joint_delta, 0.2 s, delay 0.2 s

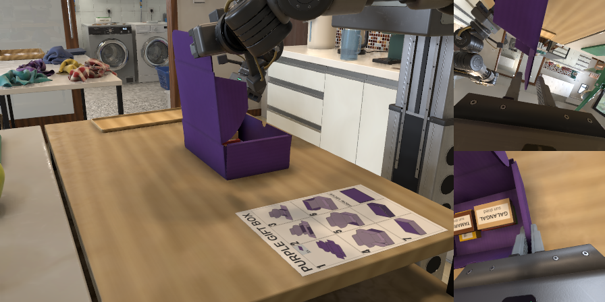R joints 89 5 -121 109 -66 -39 12, 501 -72 53, 48 2 -88, 5 -100 0, 9. L joints 76 38 -80 70 -36 49 59, 641 134 264, 2 -97 -26, 99 4 -11, 30. Torso joints 834. Base. Camera 939 903 351, -38 -86 -33, -91 41 0

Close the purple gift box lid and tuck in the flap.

R491501496490511496487491 L500505495510512496510500 B500500500
